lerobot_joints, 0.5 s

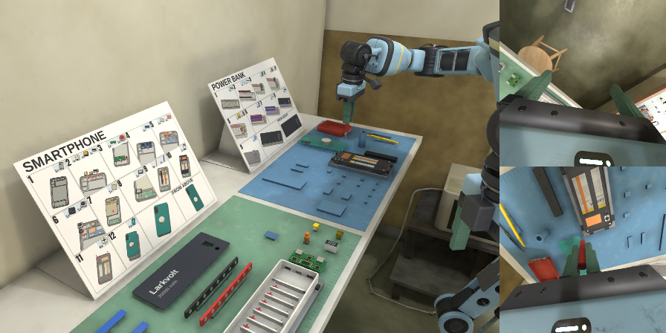R joints 69 67 -44 112 -102 101 -116, 429 -391 957, 0 -1 -100, 45 89 -1, 11. L joints 124 93 -90 138 -81 99 -119, 290 389 1041, 0 0 -100, -25 97 0, 110. Torso joints 456. Base. Camera 529 855 1418, 16 -87 -46, -98 -17 0
{"right_j1.pos": 68.8, "right_j2.pos": 67.3, "right_j3.pos": -44.4, "right_j4.pos": 112.1, "right_j5.pos": -101.9, "right_j6.pos": 101.4, "right_j7.pos": -116.0, "right_grip.pos": 10, "left_j1.pos": 123.6, "left_j2.pos": 93.0, "left_j3.pos": -90.3, "left_j4.pos": 138.2, "left_j5.pos": -80.8, "left_j6.pos": 99.2, "left_j7.pos": -119.3, "left_grip.pos": 100, "t1.pos": 455.9, "forward.pos": 0.0, "left.pos": 0.0, "turn_left.pos": 0.0}

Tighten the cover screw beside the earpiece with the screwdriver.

{"right_j1.pos": 68.7, "right_j2.pos": 64.6, "right_j3.pos": -46.9, "right_j4.pos": 110.7, "right_j5.pos": -104.4, "right_j6.pos": 99.9, "right_j7.pos": -132.4, "right_grip.pos": 6, "left_j1.pos": 123.6, "left_j2.pos": 93.1, "left_j3.pos": -90.3, "left_j4.pos": 138.3, "left_j5.pos": -80.8, "left_j6.pos": 99.2, "left_j7.pos": -119.3, "left_grip.pos": 100, "t1.pos": 455.9, "forward.pos": 0.0, "left.pos": -0.1, "turn_left.pos": 0.0}
